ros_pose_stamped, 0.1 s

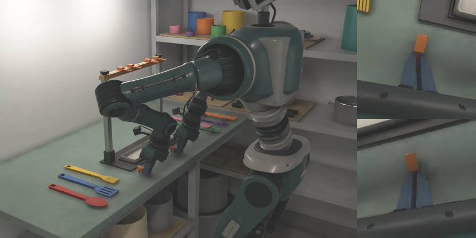R 349 -23 23, 37 0 -93, 2 -100 1, 5. L 353 182 21, 38 0 -92, 0 -100 0, 5. Base. Camera -462 1265 694, 50 -80 -33, -84 -54 0
right_pose: {position: {x: 0.3486, y: -0.0234, z: 0.0234}, orientation: {x: 0.982, y: 0.009, z: 0.189, w: 0.003}}
right_gripper: {position: 0.0048}
left_pose: {position: {x: 0.3530, y: 0.1822, z: 0.0208}, orientation: {x: 0.981, y: 0.003, z: 0.195, w: 0.001}}
left_gripper: {position: 0.0048}
base: {forward: 0.0000, left: 0.0000, turn_left: 0.000}

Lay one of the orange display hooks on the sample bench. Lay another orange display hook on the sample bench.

right_pose: {position: {x: 0.3486, y: -0.0234, z: 0.0204}, orientation: {x: 0.982, y: 0.009, z: 0.189, w: 0.003}}
right_gripper: {position: 0.0218}
left_pose: {position: {x: 0.3531, y: 0.1829, z: 0.0177}, orientation: {x: 0.981, y: 0.003, z: 0.195, w: 0.001}}
left_gripper: {position: 0.0218}
base: {forward: 0.0000, left: -0.0001, turn_left: 0.000}
